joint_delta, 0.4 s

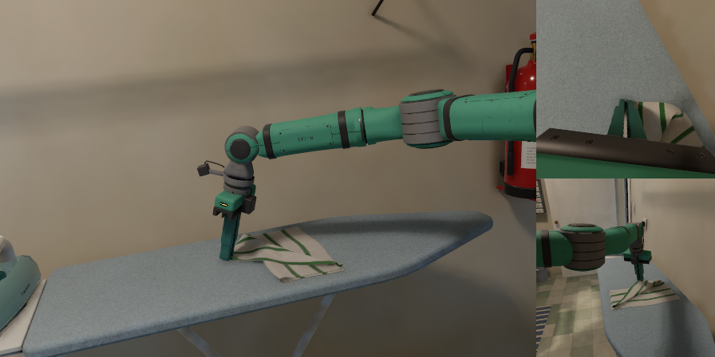R joints -50 84 -93 58 -96 69 -169, 210 808 895, -4 27 -96, 99 15 0, 7. Camera -664 150 1354, 83 50 -25, 49 -87 -9

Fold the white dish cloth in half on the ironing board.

R499497500489501498490495
